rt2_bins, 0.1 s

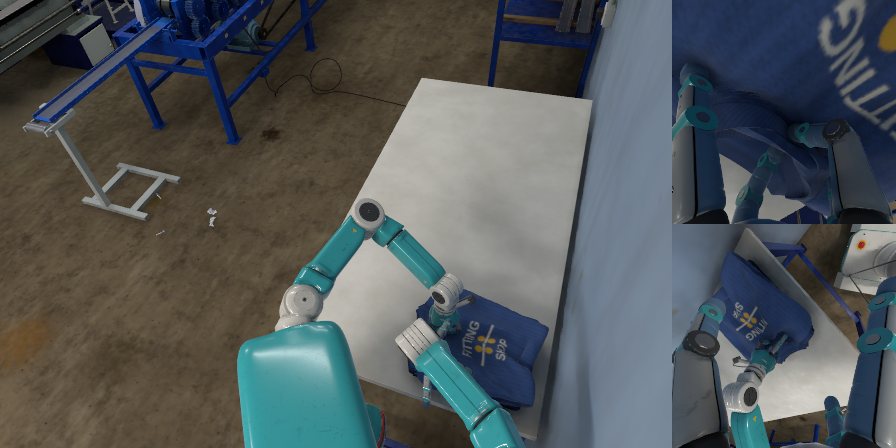R 319 72 346, 29 18 -94, -77 62 -12, 126, tips 0 -73 123, 94 0 110, 0 73 123, -96 0 108. L 430 294 71, 0 -1 -100, 81 -59 1, 4, tips 0 14 120, 85 0 117, 0 -3 117, -77 0 121. Base. Camera 84 -422 1425, 7 67 -74, 97 -22 -11

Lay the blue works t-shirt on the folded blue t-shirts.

0 128 128 128 128 128 128 0 128 128 128 128 128 128 128 128 128 128 128 128 127 128 130 128 128 128 255 128 128 128 128 128 128 128 128 128 128 128 128 128 128 128
